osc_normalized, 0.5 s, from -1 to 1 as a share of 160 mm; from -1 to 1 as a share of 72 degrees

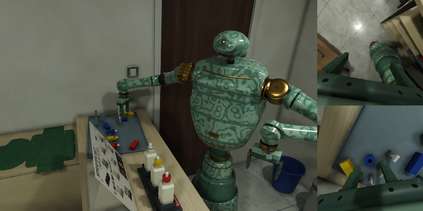R 106 -689 923, 0 1 -100, 99 11 1, 52. L 269 282 992, 0 0 -100, 0 -100 0, 110. Base. Camera 1215 376 1694, -74 -52 -42, -58 82 1

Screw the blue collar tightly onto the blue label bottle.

[-0.009, -0.010, -0.117, -0.002, 0.005, 0.015, 0.06, 0.000, 0.000, 0.000, 0.000, 0.000, 0.000, -1.00, 0.000, 0.000, 0.000]
